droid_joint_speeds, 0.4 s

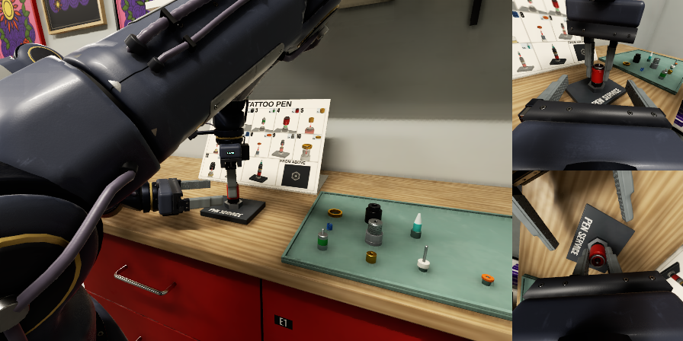R joints 8 54 37 82 -53 69 104, 541 -97 60, 0 0 -100, 86 51 0, 29. L joints 3 66 15 120 149 68 -31, 502 -60 64, 73 -68 -9, -68 -73 0, 110. Torso joints 531. Base. Camera 16 -403 288, 87 40 -29, 41 -91 -3

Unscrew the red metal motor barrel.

[0.04, 0.03, 0.08, 0.00, -0.08, 0.04, -0.78, 1.00, 0.00, 0.00, 0.00, 0.00, 0.00, 0.00, 0.00, 0.00, -0.001, 0.000, 0.000, 0.000]
